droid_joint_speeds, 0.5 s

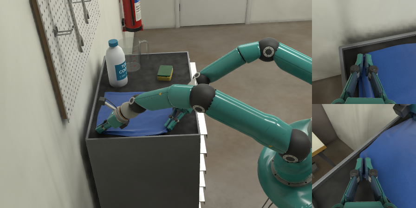R joints -31 68 69 61 37 73, 527 296 980, 0 85 -52, 100 0 1, 4. L joints 20 48 67 -74 19 -116, 726 494 981, 66 37 -65, 49 -87 1, 4. Torso joints 574. Camera -274 1101 1945, 59 -54 -60, -71 -70 -6

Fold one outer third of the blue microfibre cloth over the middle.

[0.03, -0.07, 0.01, 0.06, 0.09, 0.29, 1.00, -0.08, -0.05, 0.03, -0.24, 0.11, -0.07, 1.00, 0.001]
